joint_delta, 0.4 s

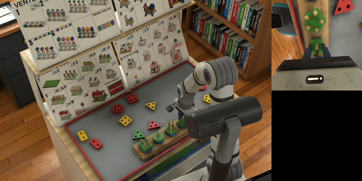R joints 4 16 134 0 30 -106, 422 -23 900, 0 0 -100, 98 21 0, 34. Torso joints 480. Base. Camera -503 559 2299, 63 -24 -74, -38 -92 -3

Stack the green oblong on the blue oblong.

R498491497499511502511 B500500500
